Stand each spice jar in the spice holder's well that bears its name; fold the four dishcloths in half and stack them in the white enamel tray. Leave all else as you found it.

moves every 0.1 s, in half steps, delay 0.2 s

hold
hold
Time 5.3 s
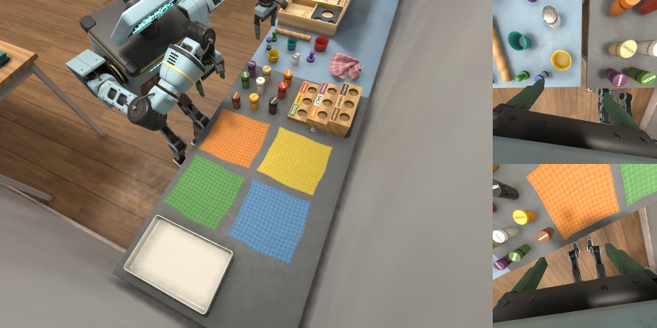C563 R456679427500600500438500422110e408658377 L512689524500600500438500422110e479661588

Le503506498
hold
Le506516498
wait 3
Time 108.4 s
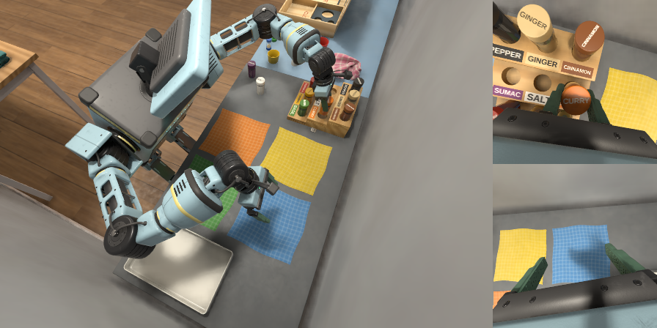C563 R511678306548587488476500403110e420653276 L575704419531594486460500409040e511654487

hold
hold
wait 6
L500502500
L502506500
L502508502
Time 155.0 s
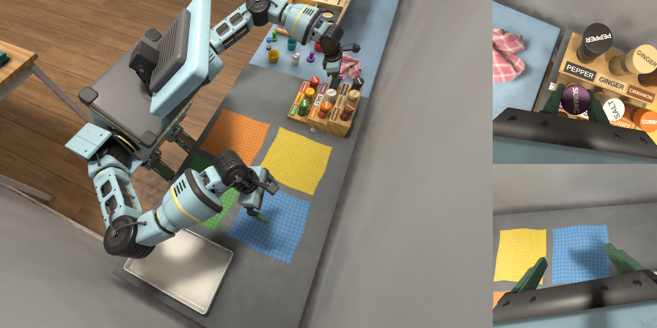C563 R510678306548587488476500403110e420653276 L591704454536593489471500404041e504645496

L500508502
L500504500
L500504500
hold
L498502500
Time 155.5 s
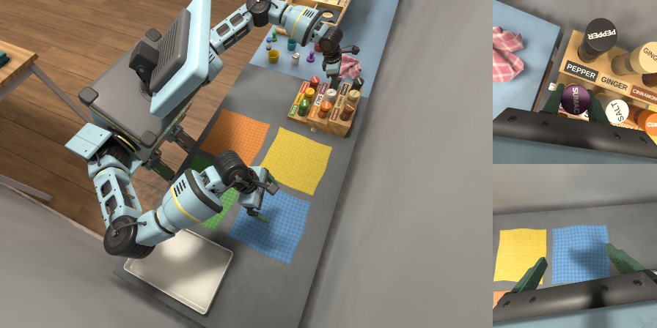C563 R511678306548587488476500403110e420653276 L591706454536593489471500404041e504646496

L498502500
L500502500
L500502500
L500504500
L500506500
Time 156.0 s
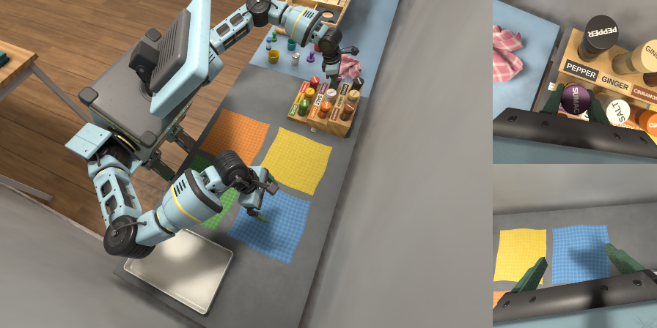C563 R510678306548587488476500403110e420653276 L591707454536593489471500404041e504646496

L500506500
L498506500
L498506500
L500506500
L500506500
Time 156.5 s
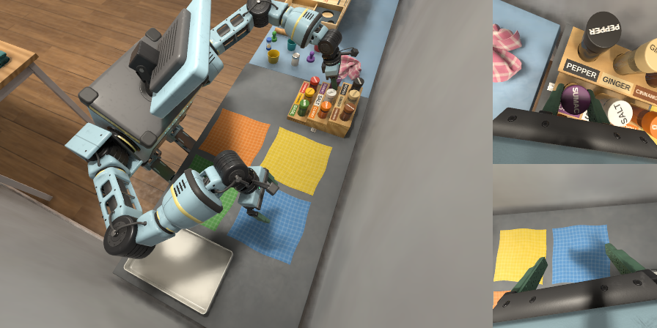C563 R511678306548587488476500403110e420653276 L591709454536593489471500404041e504646496

L500504500
L500504500
hold
L500502500
L500502500
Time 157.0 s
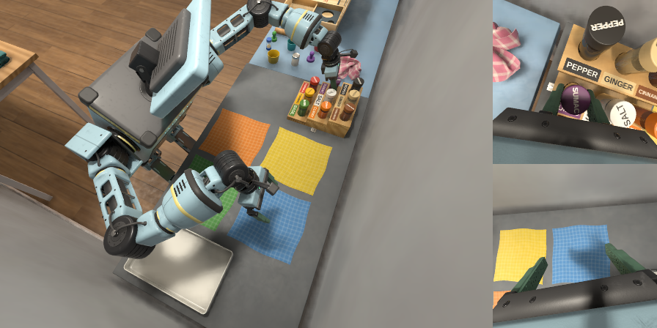C563 R510678306548587488476500403110e420653276 L591710454536593489471500404041e504647496

L500504500
hold
hold
L500504500500500500515
hold
hold
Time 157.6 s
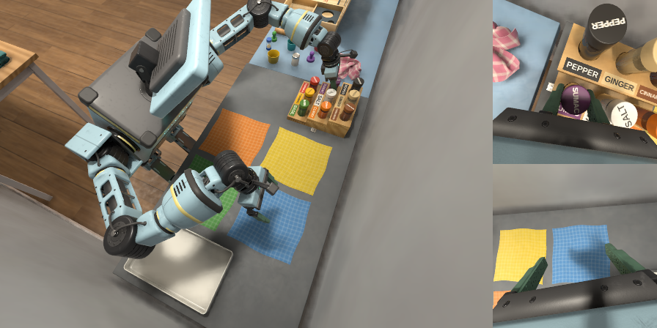C563 R510678306548587488476500403110e420653276 L591711454536593489471500404041e504647496

hold
hold
hold
R502502506500496502500 L500482500
R501506512498492504495 L500464500
R501510516498486506500 L496446498
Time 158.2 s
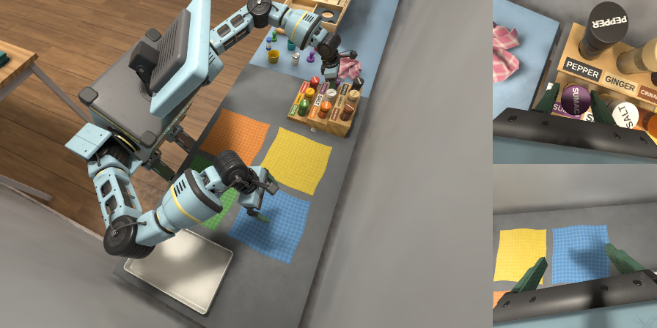C563 R510678306548587488476500403110e420653276 L591711454536593489471500404056e504647496

R503512520498484506493 L492436498
R503512522498482506500 L482432493
R505514524496480508496 L471438489502502500500
R505514522496480508500 L465456482504510502500
R503514522498480508497 L465476476504518502503
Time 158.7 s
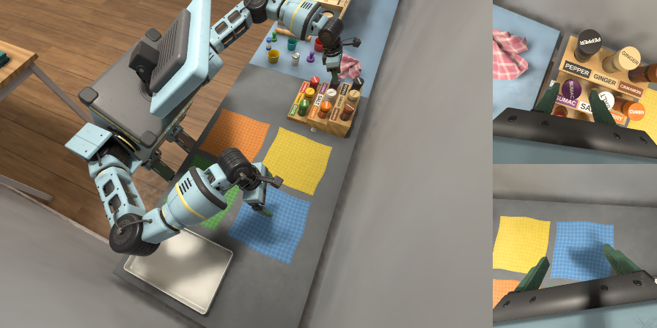C563 R511681311545589492491496401098e422654277 L588695453536593489471500404056e502642497

R505514524498480508500 L467492468506524502500
R505514524496480508496 L468498464506528504495
R503514524496480508500 L470502463508530504500
R503514524498482508497 L470502463508530504500
R505514524498482508500 L468502462508532504500
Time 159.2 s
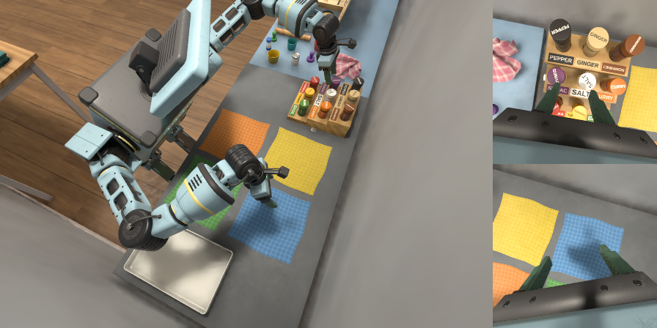C563 R512685318539592497510493401091e427655280 L579691445531594487452504412054e499639498

R505514524496480508496 L468502462506532502500
R503514522496480508500 L470504463506530502500
R503514522498480508497e511496513 L470504463506530504503
R503514522498480506500e515496515 L470502464508530504500
R503512522496482506496 L468500464508530502500
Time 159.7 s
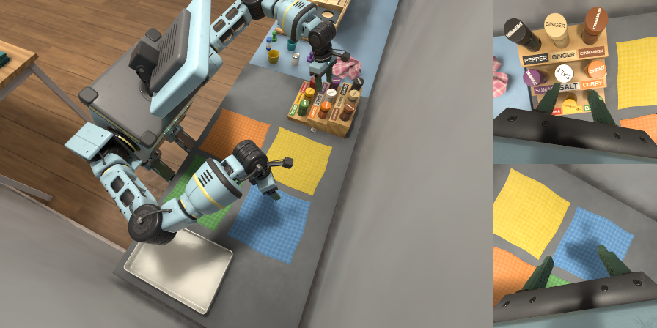C563 R513689325531595501530491405081e432656285 L570691434524596485427508432054e501637495

R503512522496482508500 L468500462506530502500
R503512524498480508497 L470502463506530504503
R503514524498480508500 L470504465508530504495
R503514522496480508497 L470504464508532504500
R503514524496480508500 L470500464506532502500
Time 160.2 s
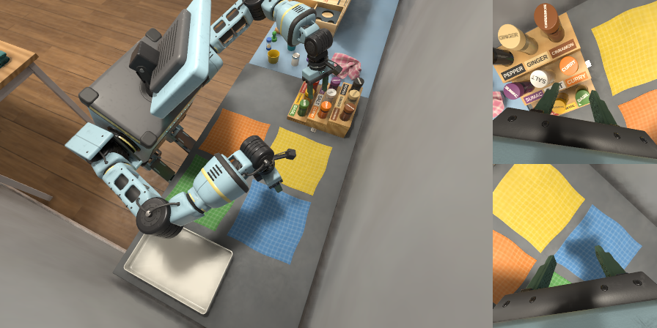C563 R514693331524597503548491413074e437657289 L561692424517598486411509456053e502635490

R505512524498480508496 L470500465506530502500
R503514522498480508500 L470502465508530504500
R503514522496480508497 L470504464508530504500
R503514520496482508500 L470502464506530502500
R503512524496480508496 L468502464506530502503
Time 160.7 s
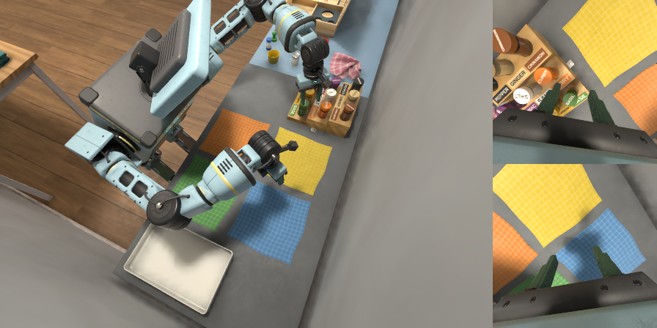C563 R515696337516599504564492424064e442658295 L553692414510599489402508484052e504633484

R503512522498480508500 L470502465506530504500
R505514522498480508497 L472506465508530504500
R505514522496482506500 L476514467508530502495
R503512522496482506496 L476522467506530502500
R503512522496480508500 L478530467506532504500
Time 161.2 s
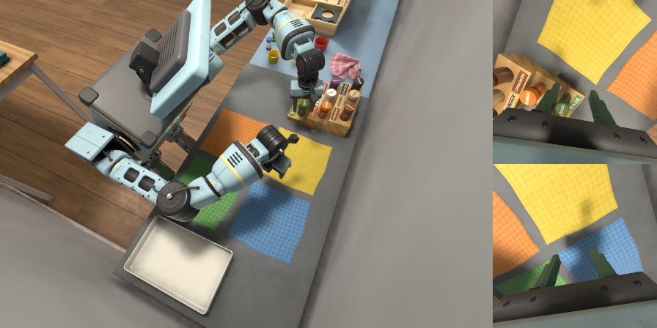C563 R516700343509600503576495436057e446659301 L546693405505600493401506510054e506632477

R505512522498480508500 L480532467508530504500
R505512520498482508500 L483532469506528502500e519522471
R501512516498484506496 L485528473504524502500e521530477
R501508514498488504500 L489522481504518502500e515524483
R502506510498492502500 L493514486504514500500e507510484
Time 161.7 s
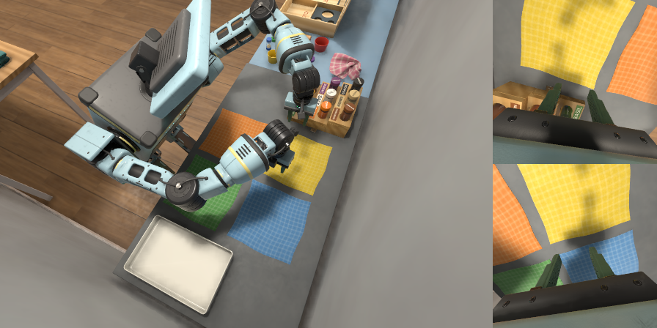C563 R517703349502600501587499450049e450660308 L540701396501600498407502538050e510634468

L494506492
hold
L500502500
hold
R502500500500500502500
hold
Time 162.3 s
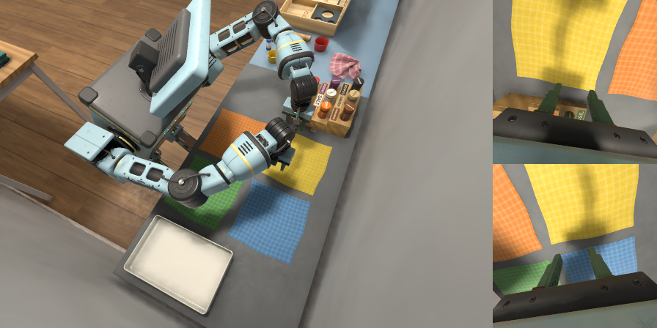C563 R517704350501600500589499455049e451661311 L539704394500600500411500545050e512637465

R500500500 B504502500
B514507500
B526512500
R508506500500500500500 L508504500500500502500 B530514500
B524511500
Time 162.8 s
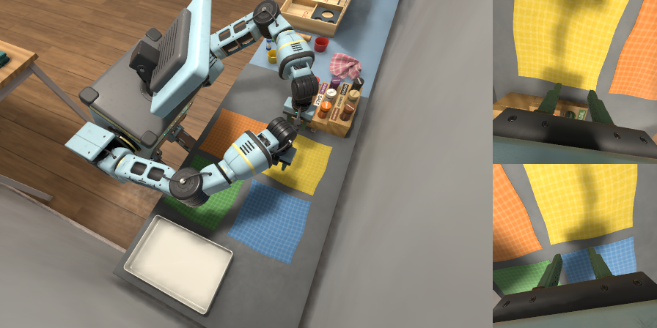C563 R520703350500600500589500455049e457660311 L542703394501600500411501545050e518637465

hold
hold
R490492500 L490494500
hold
hold
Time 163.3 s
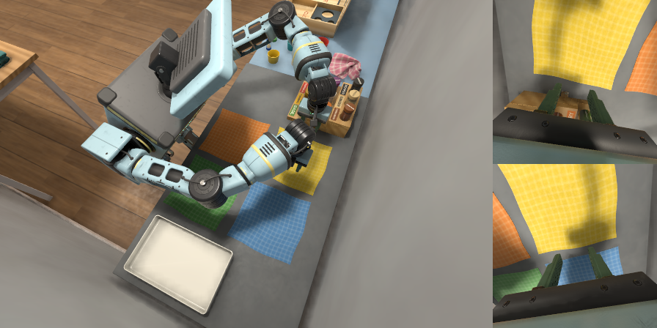C563 R530704350500600500589500455049e464661311 L551704393500600500411500545050e524637464

hold
hold
hold
hold
R500512500 L502512500
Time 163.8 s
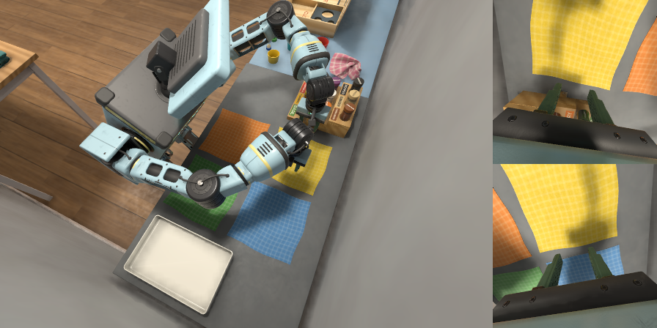C563 R530704349500600500589500455049e464661311 L551704393500600500411500545050e524637464

R500524500 L500524500
R500536500 L500536500
R500544500 L502544498
R498550500 L502550498e512530499
R498550500 L500552498e516542501
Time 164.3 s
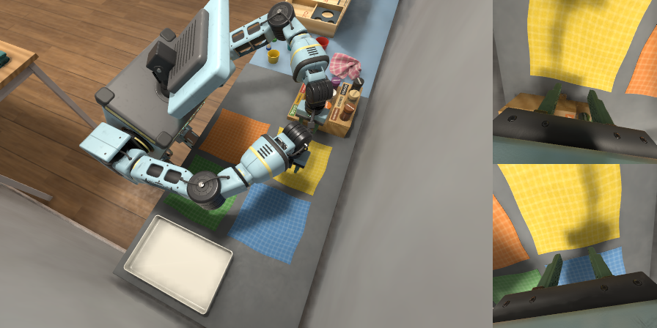C563 R530710350500600500589500455049e464665310 L552710393500600500411500545050e526640464

R500552500 L500554498500502500500e514540499
R500552500 L502552498e508526496
R500550500 L502548498
R500542500500502500500 L500542498
R500532500 L500532498
